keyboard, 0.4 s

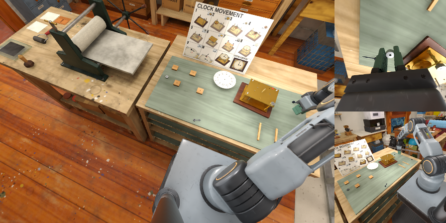R 653 641 320, 1 100 0, -99 1 -17, 19. Base. Camera 729, 0 90 44, 100 0 0

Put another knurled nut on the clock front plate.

> a24 r15 w45 q43 x19
